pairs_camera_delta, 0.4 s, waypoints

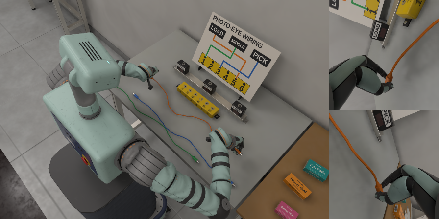R 343 194 1269, 30 76 58, 75 -56 35, 3, tips 13 28 104, 13 51 105, 5 38 53. L -78 -185 1524, -28 25 93, -70 60 -38, 3, tips 13 -28 104, 14 -50 106, 5 -37 57. Base. Camera 1212, 0 -56 -83

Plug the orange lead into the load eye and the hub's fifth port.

R: position x=-34 y=-61 z=+5 rotation rx=+13.6 ry=-6.5 rz=+7.4 grip=-3 thumb thumb_x=+1 thumb_y=+6 thumb_z=-2 index index_x=+1 index_y=-6 index_z=-3 middle middle_x=+0 middle_y=+0 middle_z=+1 | L: position x=+29 y=-26 z=-18 rotation rx=-10.4 ry=+9.5 rz=-9.3 grip=-3 thumb thumb_x=+1 thumb_y=-7 thumb_z=-2 index index_x=+0 index_y=+7 index_z=-2 middle middle_x=+0 middle_y=+0 middle_z=-3 | base forward=+0 left=+0 turn_left=+0.0
